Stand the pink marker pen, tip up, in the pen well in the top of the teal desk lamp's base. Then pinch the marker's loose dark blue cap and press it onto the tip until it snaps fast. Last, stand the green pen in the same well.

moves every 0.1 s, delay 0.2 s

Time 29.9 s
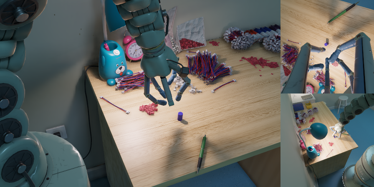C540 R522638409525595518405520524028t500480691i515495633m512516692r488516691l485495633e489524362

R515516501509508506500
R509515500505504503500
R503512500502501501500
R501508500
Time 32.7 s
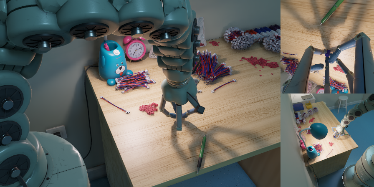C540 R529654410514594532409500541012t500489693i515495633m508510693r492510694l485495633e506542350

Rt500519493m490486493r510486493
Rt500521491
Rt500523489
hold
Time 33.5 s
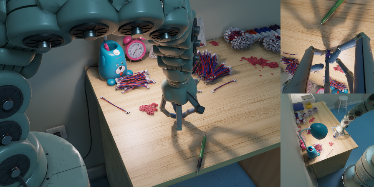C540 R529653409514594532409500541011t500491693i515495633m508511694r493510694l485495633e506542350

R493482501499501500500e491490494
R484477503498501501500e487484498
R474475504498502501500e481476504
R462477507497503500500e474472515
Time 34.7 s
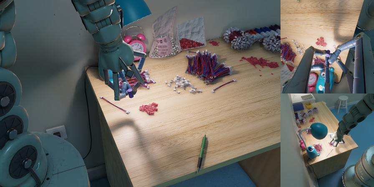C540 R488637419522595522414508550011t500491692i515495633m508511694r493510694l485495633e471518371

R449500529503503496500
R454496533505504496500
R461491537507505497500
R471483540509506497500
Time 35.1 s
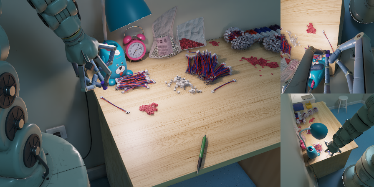C540 R467637430529593523417512554011t500491692i515495633m508511694r493510694l485495633e443518384

R483476541510506497500
R494469540512506497500
R503468535512506498500
R510469530510506499500
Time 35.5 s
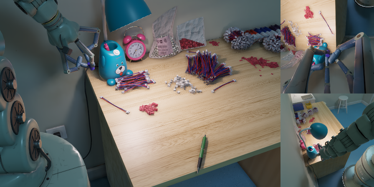C540 R456628447536588532423509563011t500491692i515495633m508511694r493510694l485495633e427518390

R514475524508505499500
R515483520506503499500
R514490517504501499500
R512497513
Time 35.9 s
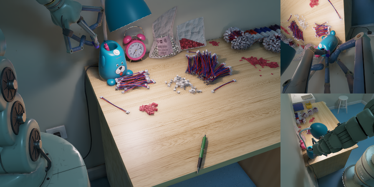C540 R461616459539583539428501569011t500491692i515495633m508511694r493510694l485495633e426514390

R509500509502500499500
R507500506
R504500504501500500500
hold
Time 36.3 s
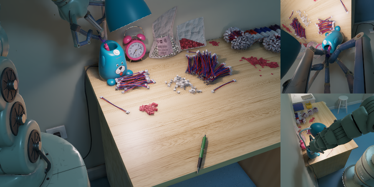C540 R465615465540582541429500570011t500491692i515495633m508511694r493510694l485495633e430515393

R501500501
hold
hold
hold
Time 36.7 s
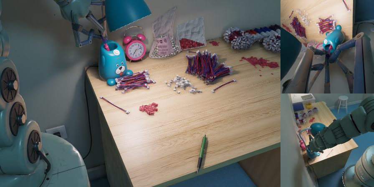C540 R466615465540582542429499570011t500491692i515495633m508511694r493510694l485495633e430515394

R500501501499499503500
R501503502498498505500
R502504502497499505500
R501504502498499504500
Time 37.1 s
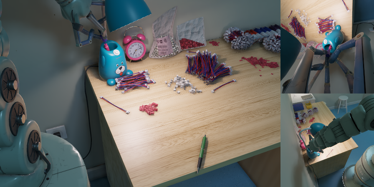C540 R466615466538583541428498569011t500491692i515495633m508511694r493510694l485495633e432515394

R500503501
R500503500
R500502500
hold
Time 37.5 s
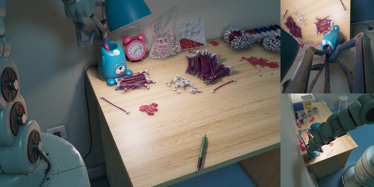C540 R466617466533586540427496569011t500491692i515495633m508511694r493510694l485495633e438515395

hold
hold
hold
R500501500
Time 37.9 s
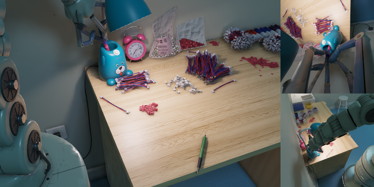C540 R466617466533586540427497569011t500491692i515495633m508511694r493510694l485495633e438515395

R500503499
R501503499
R501503500
R500502501
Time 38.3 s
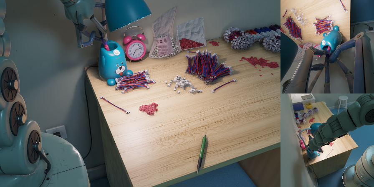C540 R466618466533586539427497569011t500491692i515495633m508511694r493510694l485495633e438516395

R500502501
R500502501
hold
R500502500
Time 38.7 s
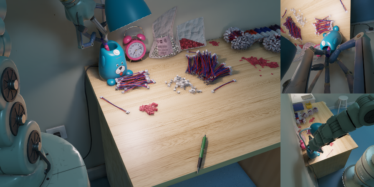C540 R466619466533586540427497569011t500491692i515495633m508511694r493510694l485495633e438516396

R501502500
R501503501
hold
R500502500
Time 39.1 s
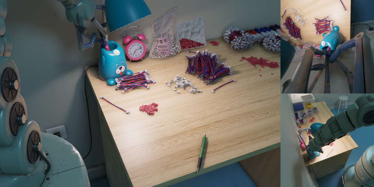C540 R467619466533586540427497569011t500491692i515495633m508511694r493510694l485495633e438517396

hold
R500501500
hold
hold
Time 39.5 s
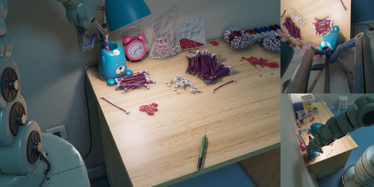C540 R467620466533586540427497569011t500491692i515495633m508511694r493510694l485495633e438517397

R500501500
R500502500
R501502500
R501502501
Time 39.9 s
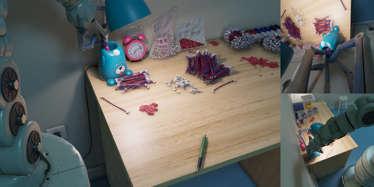C540 R467620467533586540427497569011t500491692i515495633m508511694r493510694l485495633e438517397

R501502501
R501503500
R501503500
R501504500
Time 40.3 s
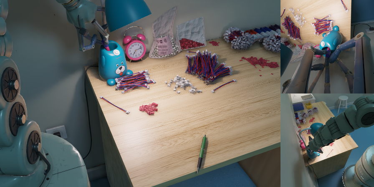C540 R467621467533586540427496569011t500492692i515495633m508511694r493510694l485495633e438518397

hold
R501504500
R501505501
hold
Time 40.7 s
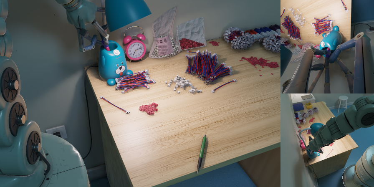C540 R467621467533585540427496568011t500492692i515495633m508511694r493510694l485495633e438518397

hold
hold
R501502500499500501500
R501500500
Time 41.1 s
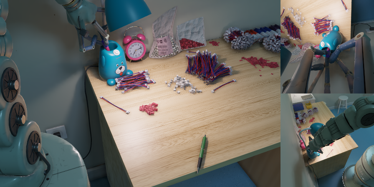C540 R467622467533585540427496568011t500492692i515495633m508511694r492510694l485495633e438518398

R501498500500500501500
R500498500
R500498499500501501500
R499498500
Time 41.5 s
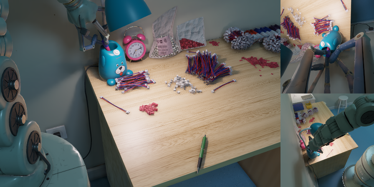C540 R467621467532586540427495568011t500492692i515495633m508511694r493510694l485495633e439518397

hold
R500500500
hold
hold
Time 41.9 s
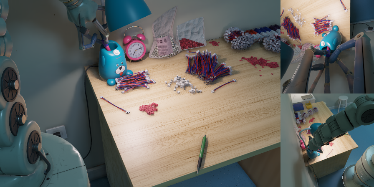C540 R467620467532586539428495569011t500492692i515495633m508511694r493510694l485495633e440517397

hold
R500499501499501500500
R501499501497502501500
R501500501497502501500
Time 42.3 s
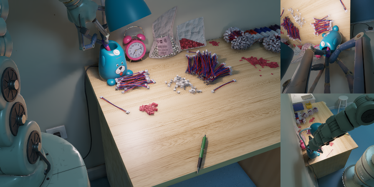C540 R467620467532586539428495569011t500492692i515495633m508511694r493510694l485495633e440517397

R502501500497501501500
R500501500499501500500
R500501501
hold
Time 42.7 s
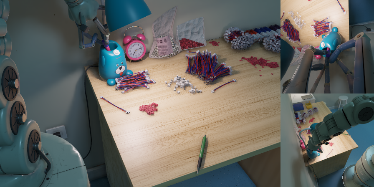C540 R467621467531588535429497571011t500492692i515495633m508511694r493510694l485495633e442518399

hold
hold
hold
Rt500493498m500500501r497504500
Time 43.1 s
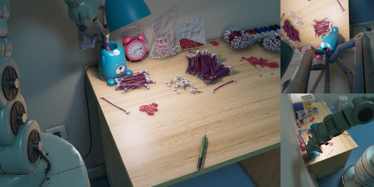C540 R467621467532588535430497571011t500492692i515495633m508511694r493510694l485495633e441518399

Rm500500501r496505500
Rt500493498m500500499r495507500
Rt500489500m500500499r498502501
Rt500494501m501501498r501499499
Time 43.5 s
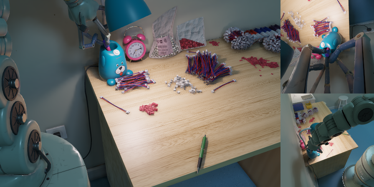C540 R467621467532588535430497571018t500486690i515495633m508511695r490514694l485495633e441518399

Rt500499502m502502498
Rt500503501m502503498r501499498
Rt500503500
Rr500501499
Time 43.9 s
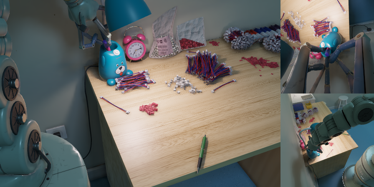C540 R467621467532588535430497571023t500480691i515495633m509513692r490514693l485495633e441518399

Rt500501500
hold
hold
R499498500
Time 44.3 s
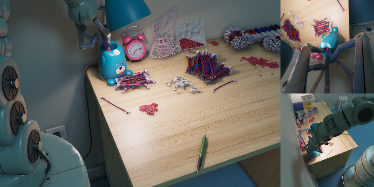C540 R467621467532588535430497571023t500482691i515495633m510514692r490514692l485495633e441518399

R498496498
R495495495499499500500
R492496491498498500500
R486500484496497501500
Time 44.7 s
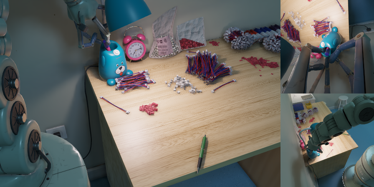C540 R467620466532588535430497571023t500482691i515495633m510514692r490514692l485495633e441517398

R481505476493496501500
R478513467490495501500
R478519460488494502500
R484521455487493503500
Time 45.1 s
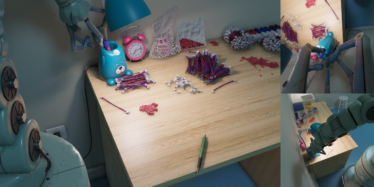C540 R460621458529590531426501567023t500482691i515495633m510514692r489514692l485495633e439515395

R491520452486492504500
R504517450486492505500
R516513451487493506500
R528509454488494507500
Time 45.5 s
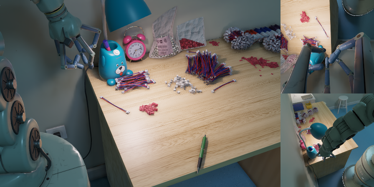C540 R455629439524595518419509558023t500482691i515495633m510514692r489514692l485495633e440515390

R535505459490495506500e556507475
R537502466492496505500e551508475
R533501473494497504500e540508479
R525500483496498503500e526505486
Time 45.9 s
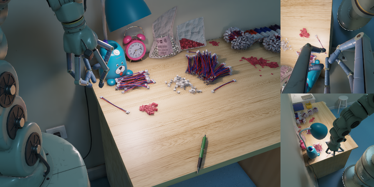C540 R466632420515599506414510549023t500482691i515495633m510514692r489514692l485495633e459516381

R517500489497499502500e516503492
R508500496e507502498
R503500499e501501501
Re499500501
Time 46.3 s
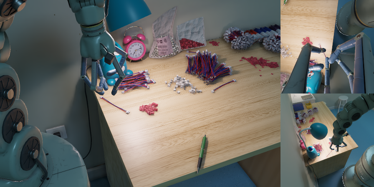C540 R475633413510599502412508546023t500482691i515495633m510514692r489514692l485495633e471519374

hold
hold
Rt500496502i502499507m503504501r498503501l498499507
Rt500476506i523493536m514519505r486519505l477493536
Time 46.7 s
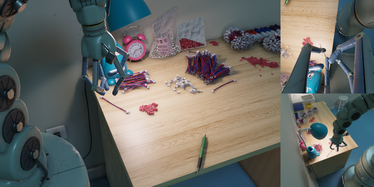C540 R475633413510599501412509547023t500482691i515495633m510514692r489514692l485495633e472519374

Rt500453506i571477551m531543506r470541505l429477551
Rt500434499i608465524m539554500r462552500l392465524
Rt500447494i588471494m531543494r469543494l412471494
Rm517524493r481526494
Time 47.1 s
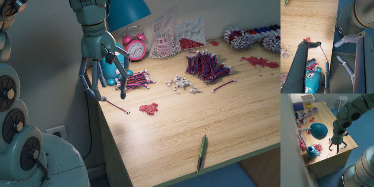C540 R475633413510599501412509547102t500443698i567478685m534547699r467546698l433478685e472519374

Rt500488497
Ri506498495l493498495
Ri505498496
Rt500501500
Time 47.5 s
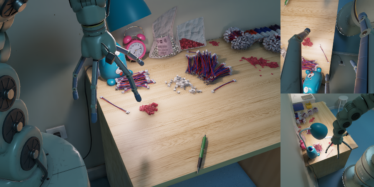C540 R475633413510599501412509547182t500399692i633457669m558580691r441581692l366457669e472519374

R505500498t500512500m496495500r503495500
R514500495t500513500m493491500r507491500
R522500492500499501500t500511500m493490500r506491500
R526500491500498501500t500507500m493491500r506491500
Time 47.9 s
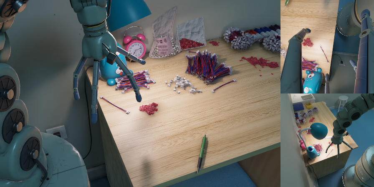C540 R476633412510599501412509547177t500407692i638455666m556577692r444578692l363455667e472519373

R528500489t500505500m493490500r506491500
R530501488499498500500t500505500m493490500r506491500
R532501488499498501500t500506500m493490500r506491500
R534502489499498501500t500507500m493490500r506491500
